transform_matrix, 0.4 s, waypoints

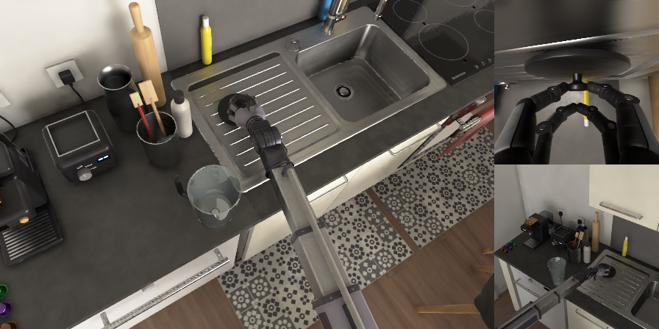R 608 -831 53, 50 -75 -42, 83 56 0, 25, tips 18 -19 146, 18 22 146, -18 5 145, -18 -5 145. Camera 471 -113 999, 5 -46 -89, -97 -24 7
matrix: -0.233 0.832 0.504 0.608 0.352 0.555 -0.754 -0.831 -0.907 0.002 -0.422 0.053; gripper: 0.025; thumb: 0.018 -0.019 0.146; index: 0.018 0.022 0.146; middle: -0.018 0.005 0.145; ring: -0.018 -0.005 0.145

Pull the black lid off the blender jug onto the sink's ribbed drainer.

matrix: -0.232 0.834 0.501 0.608 0.353 0.552 -0.756 -0.831 -0.906 0.001 -0.422 0.053; gripper: 0.037; thumb: 0.018 -0.038 0.148; index: 0.018 0.036 0.148; middle: -0.018 0.027 0.149; ring: -0.018 -0.027 0.149
